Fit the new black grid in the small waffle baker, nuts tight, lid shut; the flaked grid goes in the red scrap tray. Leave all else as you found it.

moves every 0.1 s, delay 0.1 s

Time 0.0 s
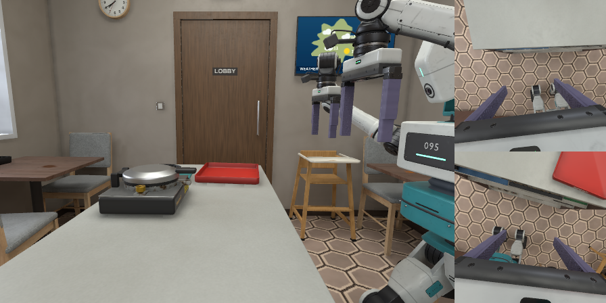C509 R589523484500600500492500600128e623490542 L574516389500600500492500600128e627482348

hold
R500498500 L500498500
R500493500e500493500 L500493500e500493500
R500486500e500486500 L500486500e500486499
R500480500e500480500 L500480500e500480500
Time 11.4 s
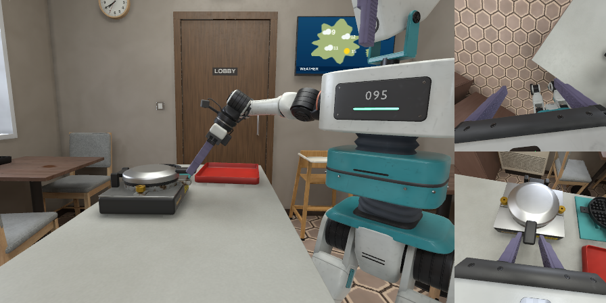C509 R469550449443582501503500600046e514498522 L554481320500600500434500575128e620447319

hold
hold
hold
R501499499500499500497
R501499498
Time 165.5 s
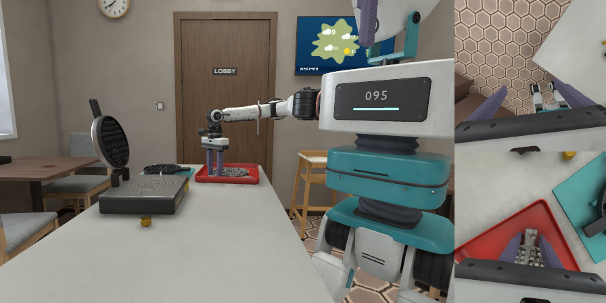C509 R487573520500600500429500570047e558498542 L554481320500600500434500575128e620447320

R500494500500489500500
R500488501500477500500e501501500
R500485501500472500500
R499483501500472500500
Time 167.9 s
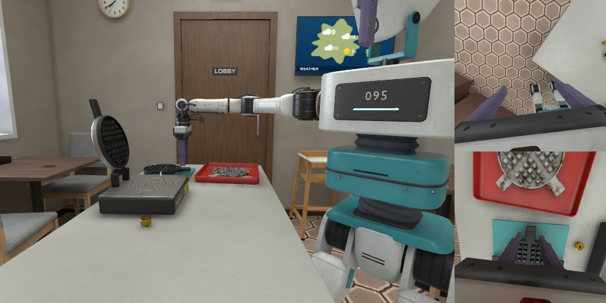C509 R451562535500600501496501400047e526494531 L554481320500600500434500575128e620447320

hold
hold
R500503500500500500494
R501507500
R502508501
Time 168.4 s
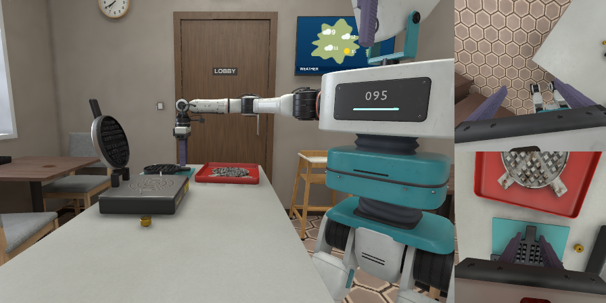C509 R451563534500600501496501400047e526494531 L554481320500600500434500575128e620447320

R501507501
R500508501499499500500
R501508500
R501507499
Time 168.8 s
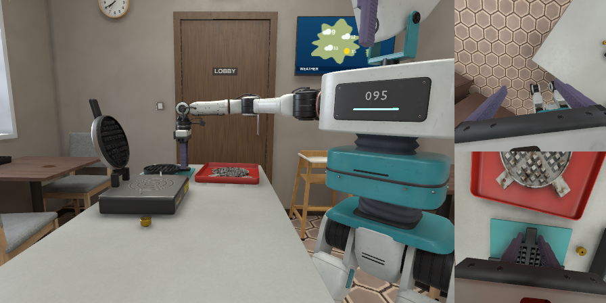C509 R452566535500600500497500400041e526494531 L554481320500600500434500575128e620447320

R501506500
R500504500
R500501500500499500500
hold
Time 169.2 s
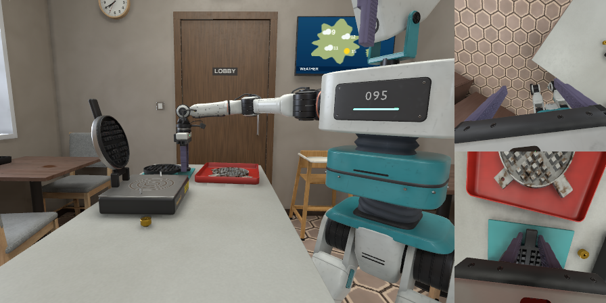C509 R452568535500600500497500400041e526494531 L554481320500600500434500575128e620447320

R500500500
R499500500500500500496
R499501499
hold
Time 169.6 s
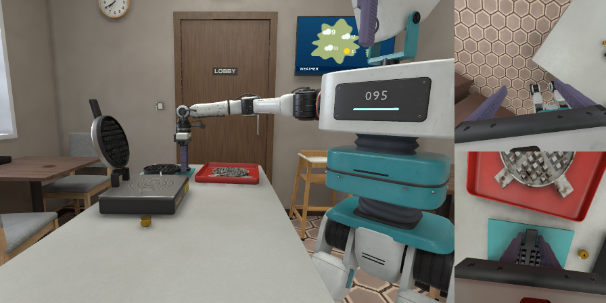C509 R452569535500600500498500400040e526494531 L554481320500600500434500575128e620447320

hold
R500500500500500500462
hold
hold
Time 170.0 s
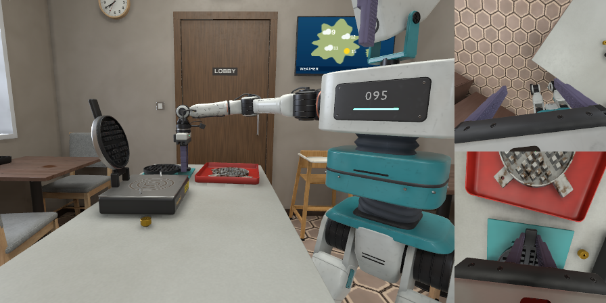C509 R452569534500600500498500400029e526494531 L554481320500600500434500575128e620447320

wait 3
R500498500
R499496500500500501500
R499493500
R499491500
R499493500
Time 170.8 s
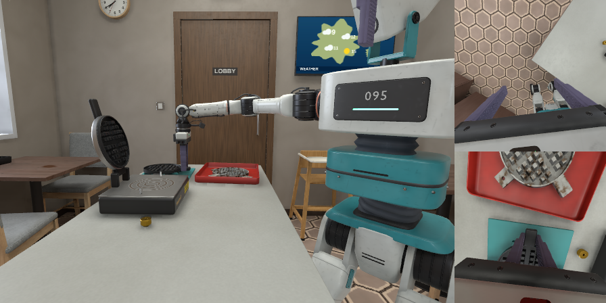C509 R451567534500600500498500400029e526494531 L553481320500600500434500575128e620447320

R499496500500500502500
hold
hold
R501490500500500502500
